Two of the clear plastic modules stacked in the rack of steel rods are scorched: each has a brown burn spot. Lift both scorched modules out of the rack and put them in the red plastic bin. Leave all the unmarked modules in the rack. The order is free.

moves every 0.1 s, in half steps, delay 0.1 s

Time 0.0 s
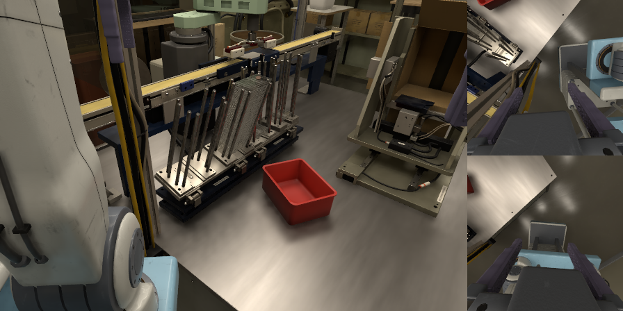C534 R536522280500600500508500400080e492493233 L458535372500600500508500400080e462487301

hold
L507500497
L519500494502496499500
L533498491504494498500
L545498488505492496500
L555498486507490495500
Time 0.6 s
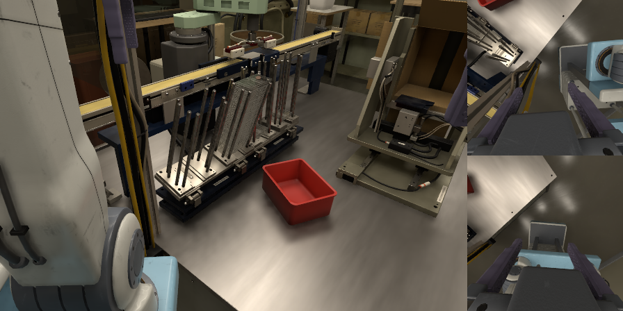C534 R536522280500600500508500400080e492493233 L461534372500600501510501401080e462487299

L564500487507490495500
L570500486507488495500
L575504489509488494500
L578504494509486494500
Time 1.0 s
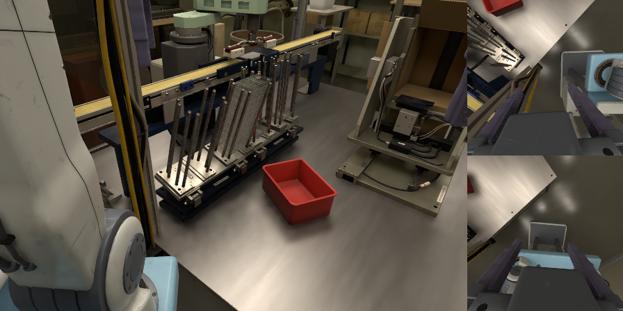C534 R536522280500600500508500400080e492493233 L470535370502600505516504401080e461487295

L581506503510484494500
L581510519510482492500
L582512531511480491500
L580514547513480490500
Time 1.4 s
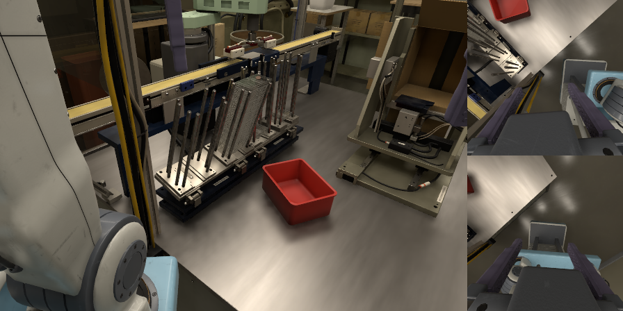C534 R536522280500600500508500400080e492493233 L483536371505599510524509403080e460487296

L580516563513480490500
L577518577513478490500
L576524590513478490500
L571526600515476489500
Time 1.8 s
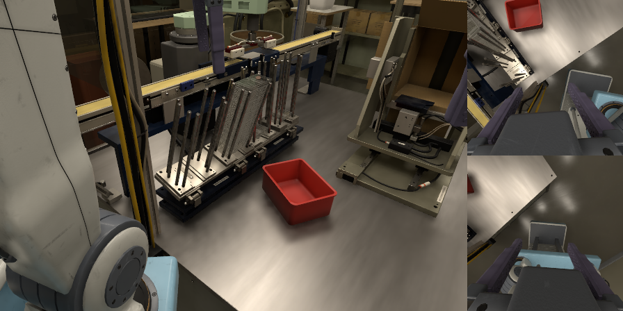C534 R536522280500600500508500400080e492493233 L495538380507598518536514408080e462487304

L569528610515476489500
L563530617515478489500
L558532621513478490500
L551534620514480492500
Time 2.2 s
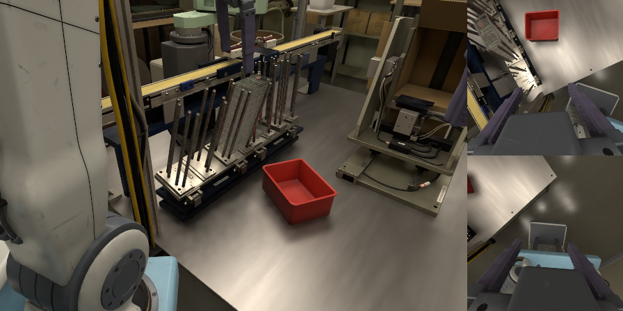C534 R536522280500600500508500400080e492493233 L505542397509596526548518414080e468488316

L548534617514482492500
L542534614512484493500
L538532614512484493500
L534532609510484494500
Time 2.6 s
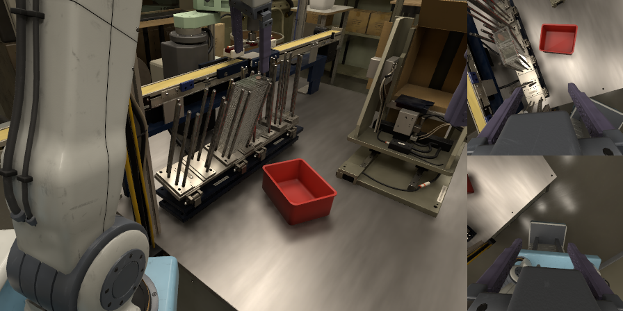C534 R536522280500600500508500400080e492493233 L512548415510594533556522420080e475493330

L532532604510484494500
L529530598510486494500
L525530593510486494500
L523530588510486494500
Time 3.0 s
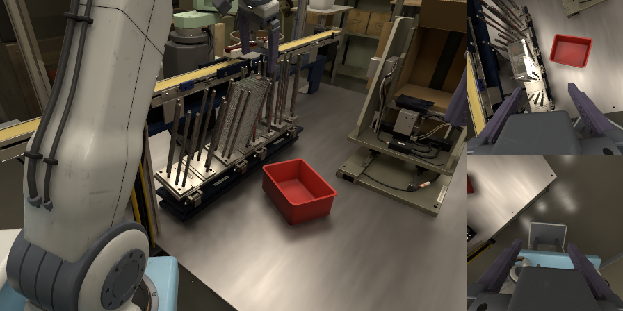C534 R536522280500600500508500400080e492493233 L517553431510592538563523426080e480499342

L521530582509488494500
L518528577509488494500
L515524569509490496500
L515522563507490497500
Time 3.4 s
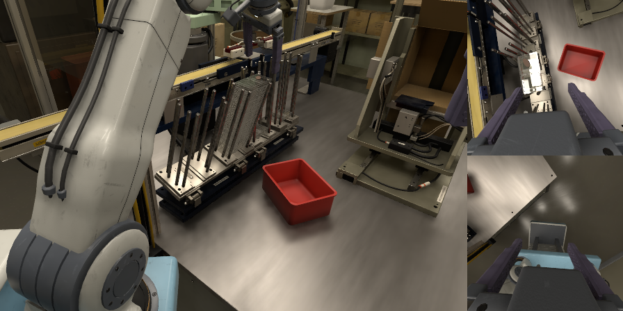C534 R536522280500600500508500400080e492493233 L520557444510590543569525432080e484506351

L513518557507492497500
L510518552505492496500
L507516545505492496500
L505512533
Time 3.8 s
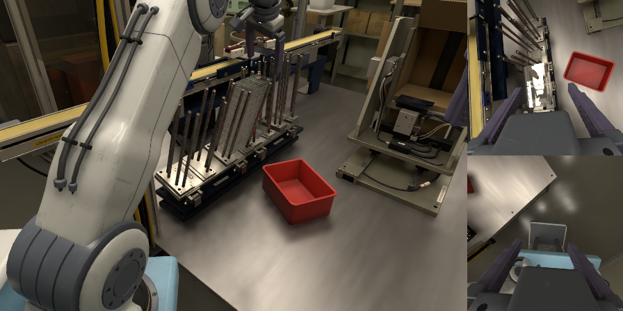C534 R536522280500600500508500400080e492493233 L522560453510588546572526436080e486513357

hold
hold
hold
hold
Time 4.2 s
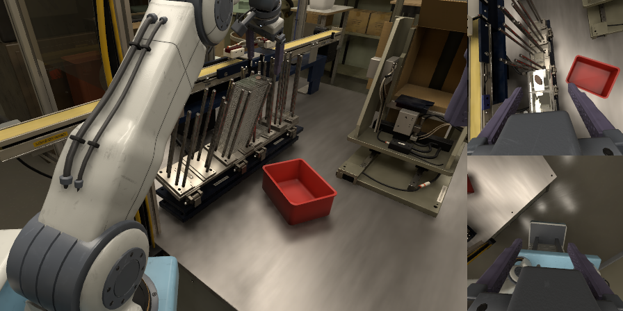C534 R536522280500600500508500400080e492493233 L522561456509588547574526438080e487515359

hold
L498502501
L496506502497500499496
L493510503494500496500
L491514504491500495492
L487518505491500495500
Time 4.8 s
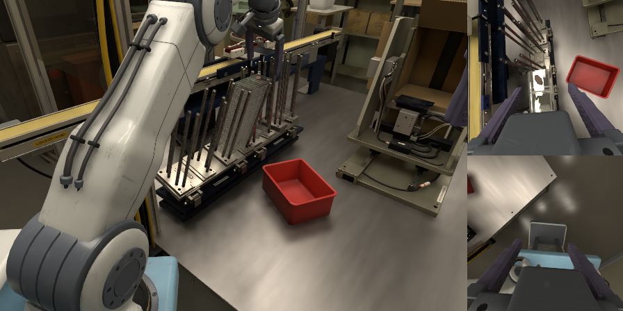C534 R536522280500600500508500400080e492493233 L522562456510588546574524437080e486516360

L485520506491500493488
L481520508489500494500
L483522507488498492500
L483522507489498494500
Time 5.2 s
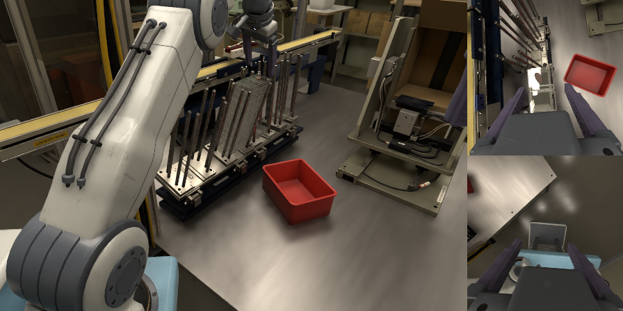C534 R536522280500600500508500400080e492493233 L520565457513590542575519436068e485518362

L485520506491498493496
L487518505491500495500
L491512506494500496500
L493508503495500498500
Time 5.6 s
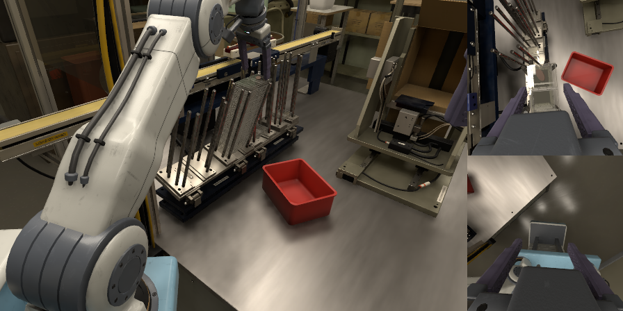C534 R536522280500600500508500400080e492493233 L517568458516592536576512436064e484522367

hold
hold
hold
hold
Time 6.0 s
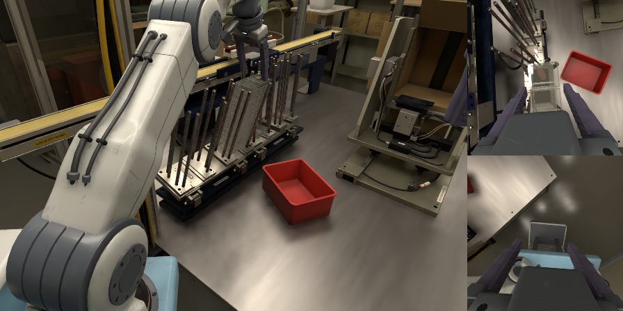C534 R536522280500600500508500400080e492493233 L517569458517592535576510436064e483523367

hold
L500504500
L503506501
L503510503
L503514503
L504516505
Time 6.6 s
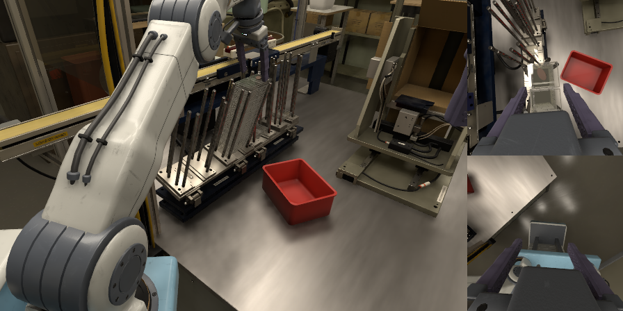C534 R536522280500600500508500400080e492493233 L517570459517592535576510436064e484523368

L502516506
L504514505
L504512505
L504510505
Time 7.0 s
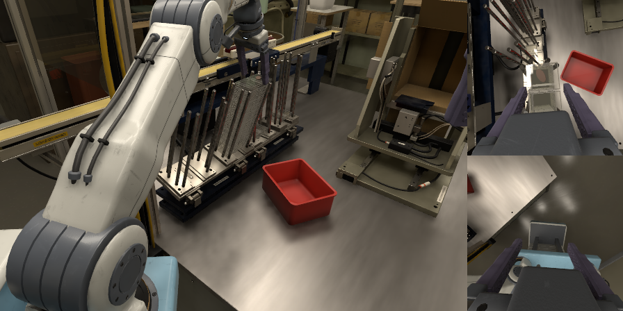C534 R536522280500600500508500400080e492493233 L518573459517592535576510436064e484525368

L504510505
L502508504
L501506502
L501504502
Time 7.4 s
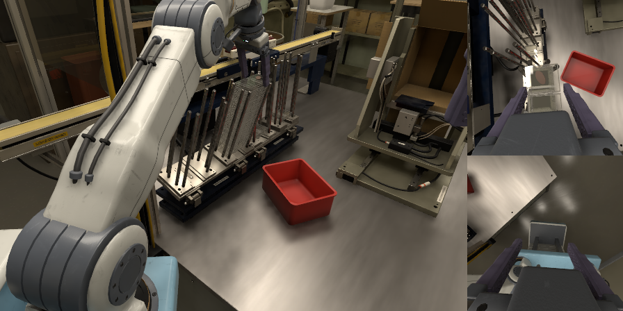C534 R536522280500600500508500400080e492493233 L518574460517592535576511436064e484525369

hold
hold
hold
L500502500
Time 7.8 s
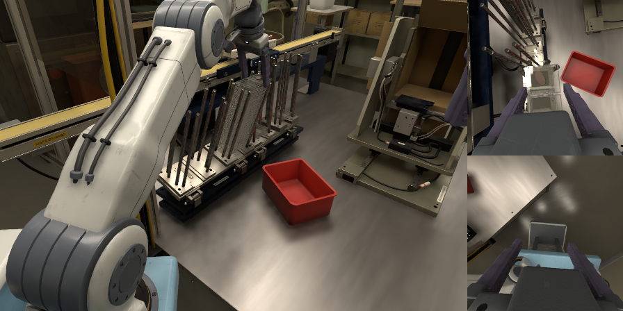C534 R536522280500600500508500400080e492493233 L518575460517592535576510436064e484526369

hold
hold
L499502498
hold
L500502500
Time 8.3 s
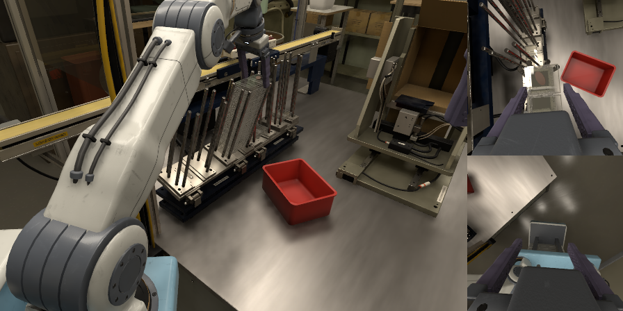C534 R536522280500600500508500400080e492493233 L518575460517592535576511436064e484525369

hold
hold
hold
hold
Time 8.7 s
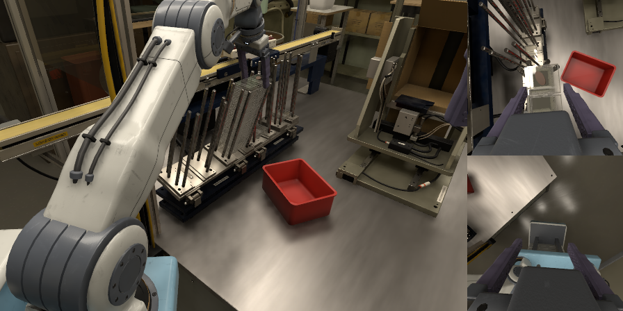C534 R536522280500600500508500400080e492493233 L518575460517592535576511436064e484526369

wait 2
L500500500500500500497
hold
L499500498500500500497
hold
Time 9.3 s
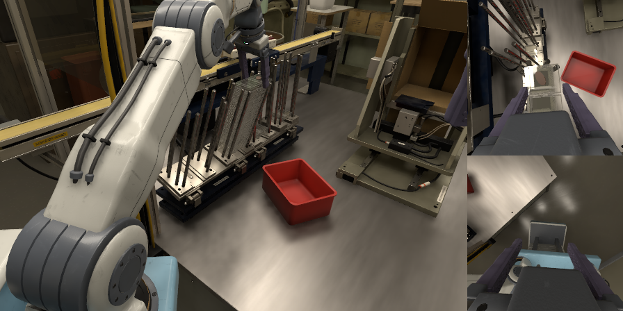C534 R536522280500600500508500400080e492493233 L518575460516592535576511436058e484526369

L499500498500500500497
hold
L500500500500500500497
hold
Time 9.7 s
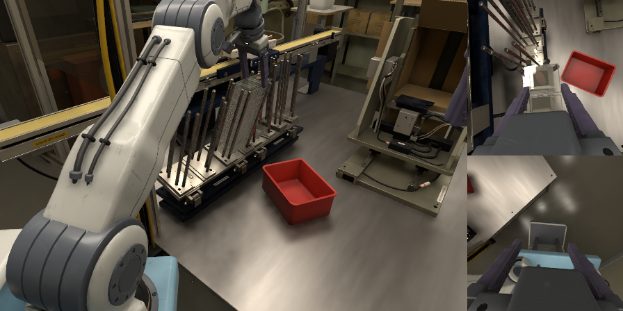C534 R536522280500600500508500400080e492493233 L518575460516592535576511436055e484525369

L502500499500500500497
L502500499500500500497
L502500499500500500497
L500500500500500500497
L500500500500500500497
L500500500500500500497
L500500500500500500497
L500500500499500498497
L500500500499500498497
hold
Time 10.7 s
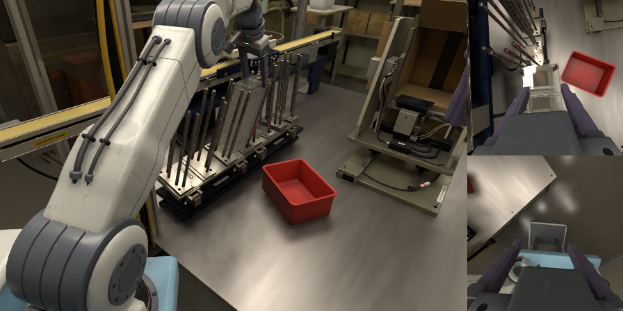C534 R536522280500600500508500400080e492493233 L518575460517592535576510436055e484525369

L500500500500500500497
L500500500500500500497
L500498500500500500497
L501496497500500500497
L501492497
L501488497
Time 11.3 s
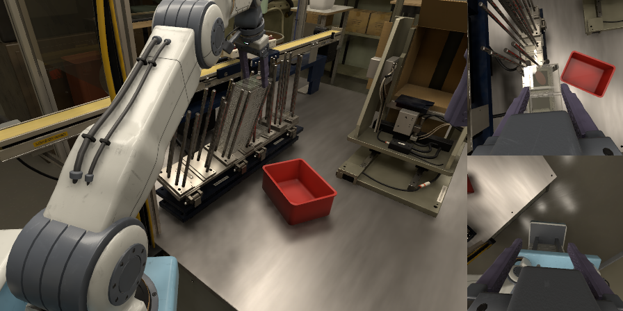C534 R536522280500600500508500400080e492493233 L518575460517592535576510436055e484525369

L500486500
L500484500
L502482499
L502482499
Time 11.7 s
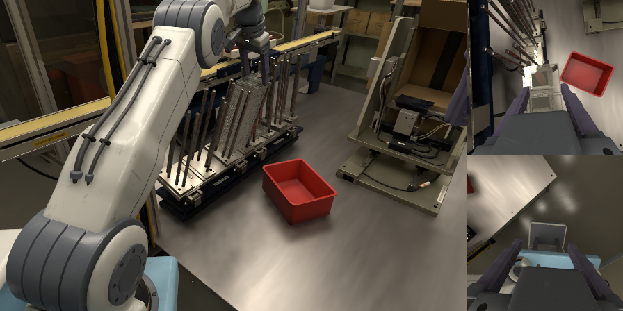C534 R536522280500600500508500400080e492493233 L519573460517592535576510436055e485526369

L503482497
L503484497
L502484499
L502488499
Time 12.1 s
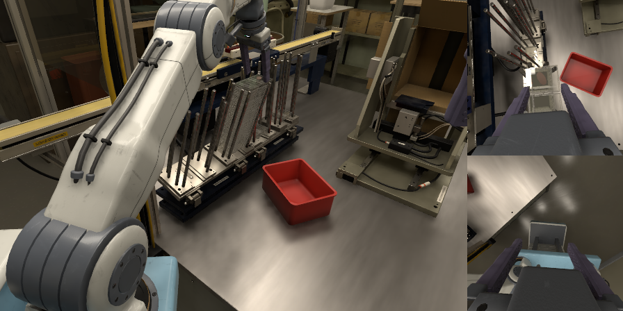C534 R536522280500600500508500400080e492493233 L519570460517592535576510436055e485527369

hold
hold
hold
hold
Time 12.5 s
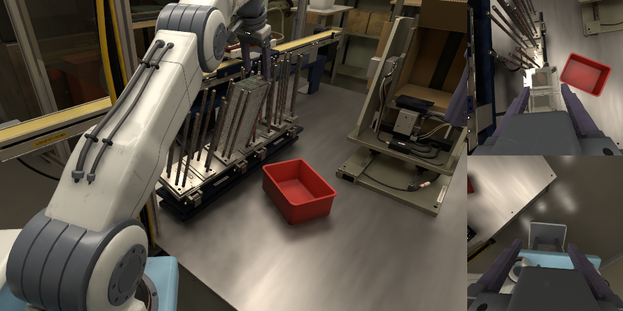C534 R536522280500600500508500400080e492493233 L519569460517592535576510436052e485527370

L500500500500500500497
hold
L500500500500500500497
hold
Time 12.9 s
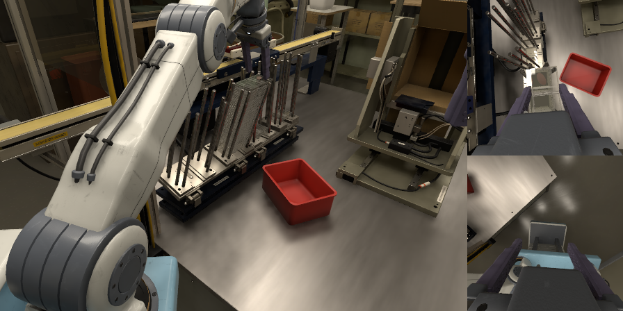C534 R536522280500600500508500400080e492493233 L519569460517592535576510436045e485527370

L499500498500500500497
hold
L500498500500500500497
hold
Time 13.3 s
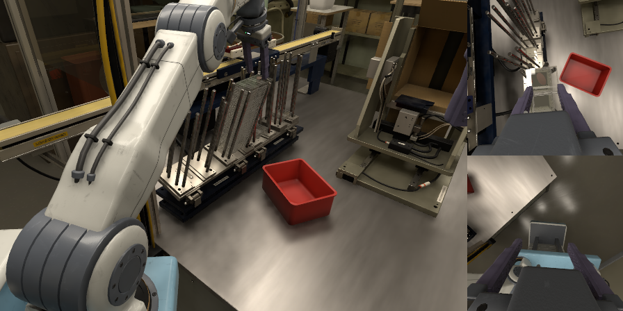C534 R536522280500600500508500400080e492493233 L519569459517592535576510436039e485527370

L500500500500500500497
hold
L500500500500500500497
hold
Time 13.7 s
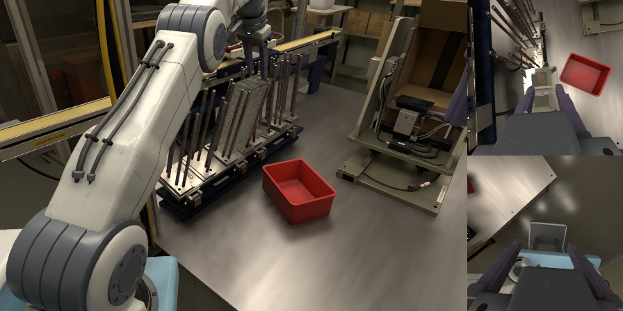C534 R536522280500600500508500400080e492493233 L519569460517592535576510436033e485527370

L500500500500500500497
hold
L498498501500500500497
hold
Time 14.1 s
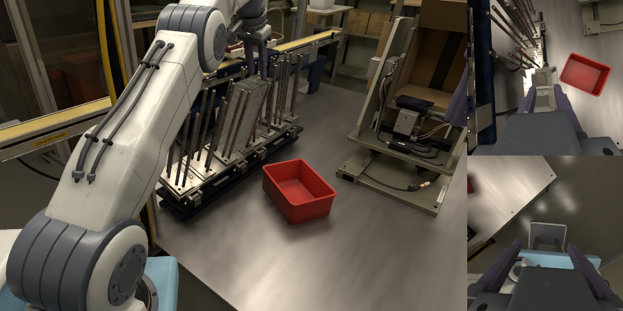C534 R536522280500600500508500400080e492493233 L519569460517592535576510436027e485527370

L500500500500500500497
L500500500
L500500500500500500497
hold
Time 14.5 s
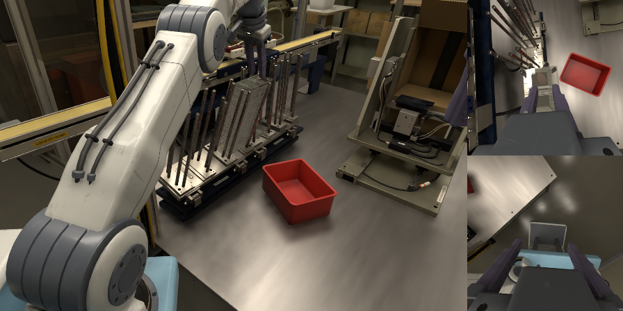C534 R536522280500600500508500400080e492493233 L519569460517592535576510436021e485527370

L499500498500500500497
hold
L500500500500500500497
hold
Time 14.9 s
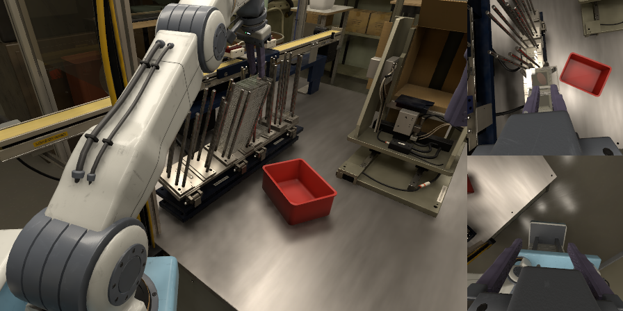C534 R536522280500600500508500400080e492493233 L519569460517592535576510436015e485527370

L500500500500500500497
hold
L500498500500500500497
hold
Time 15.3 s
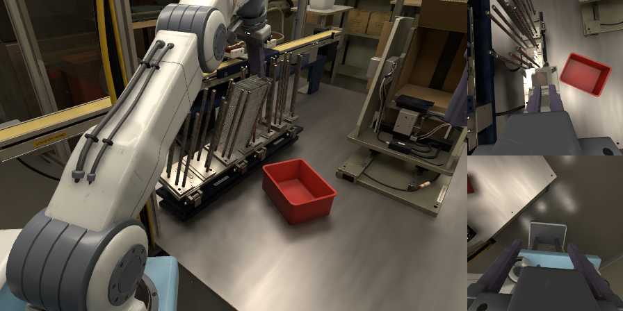C534 R536522280500600500508500400080e492493233 L519569460517592535576510436009e485527370

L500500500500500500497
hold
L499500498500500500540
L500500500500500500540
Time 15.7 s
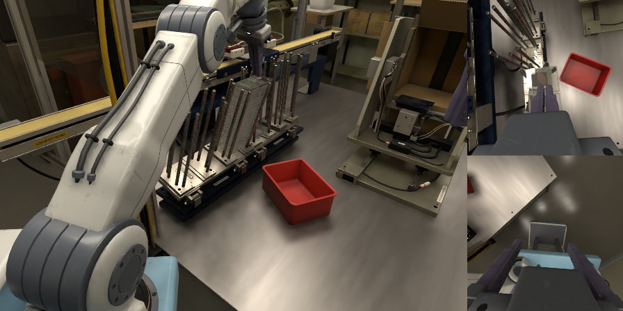C534 R536522280500600500508500400080e492493233 L519569460517592535576510436002e485527370

L500502500500500500540
L500504500500500500524
L498506501
L498506501
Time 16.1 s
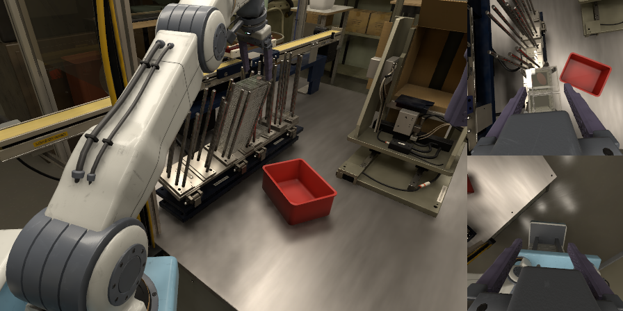C534 R536522280500600500508500400080e492493233 L519570460517592535576510436066e485527370

L498506501
hold
hold
hold
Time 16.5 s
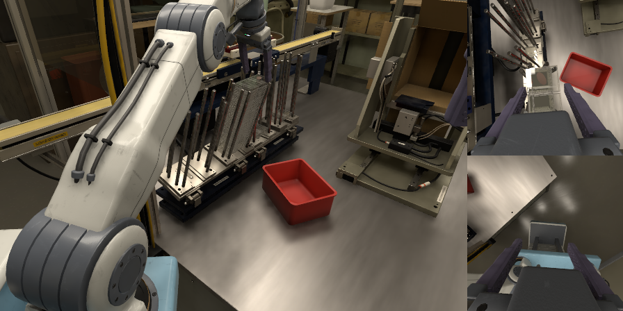C534 R536522280500600500508500400080e492493233 L519570460517592535576510436066e485527370

L500500500
L500504500
L500508500
L500510500
L500512500
L500512500
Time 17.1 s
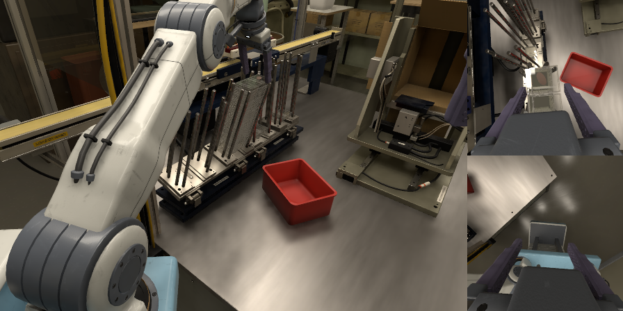C534 R536522280500600500508500400080e492493233 L519572460517592535576510436066e485526369

L500512500
L498512501
L498510501
L498508501
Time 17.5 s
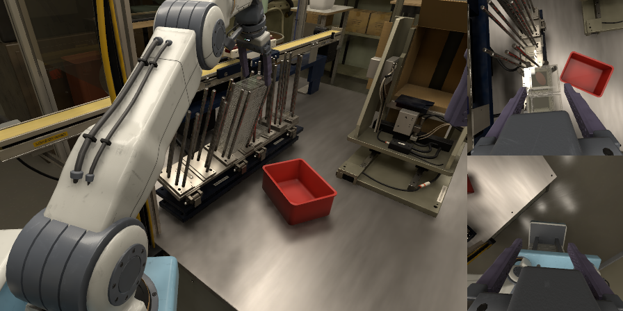C534 R536522280500600500508500400080e492493233 L519573460517592535576510436066e485526369

L500506500
L500506500
hold
hold
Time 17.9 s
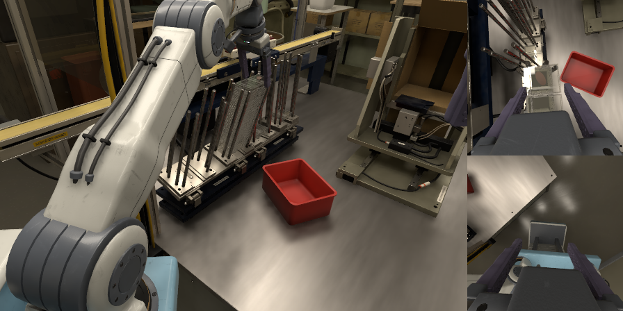C534 R536522280500600500508500400080e492493233 L519575460517592535576510436066e485526369

L499502498
hold
L500502500
hold
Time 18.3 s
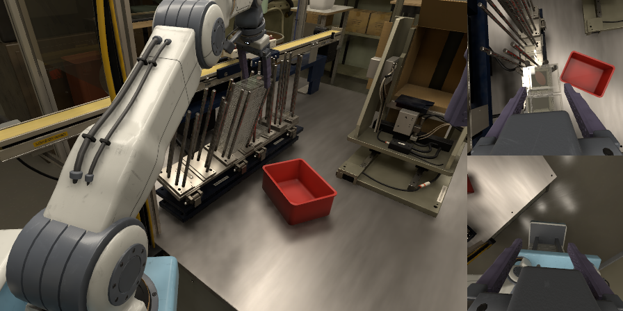C534 R536522280500600500508500400080e492493233 L519575460517592535576510436066e485525369

hold
hold
L500502500500500500483
hold
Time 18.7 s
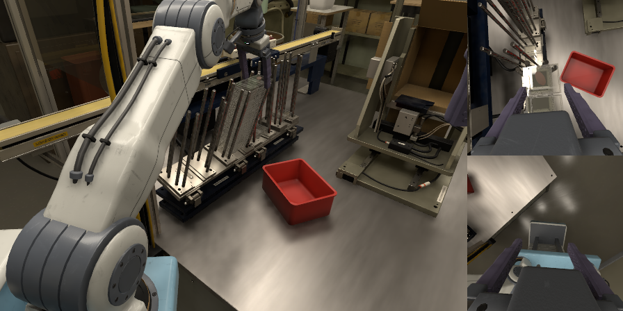C534 R536522280500600500508500400080e492493233 L519575460517592535576510436065e485525369

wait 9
L500498500
L500496500
L500494500
L500490500
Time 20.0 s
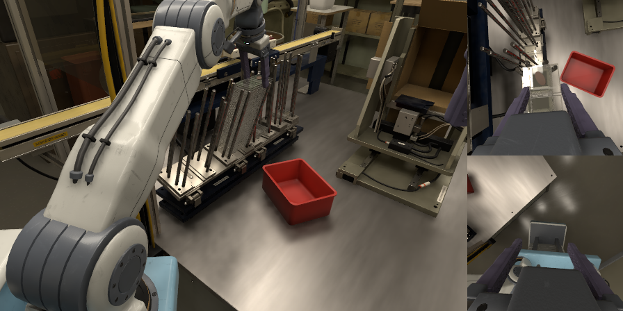C534 R536522280500600500508500400080e492493233 L519575460517592535576510436054e485526369

L498488501
L498486501
L498486501
L499484498
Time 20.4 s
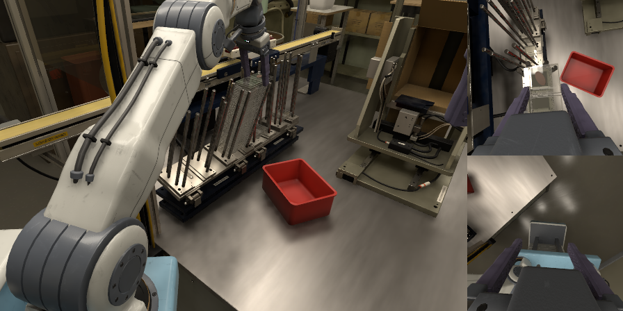C534 R536522280500600500508500400080e492493233 L519573460517592535576510436054e485526369

L500484500
L500484500
L500486500
L500488500
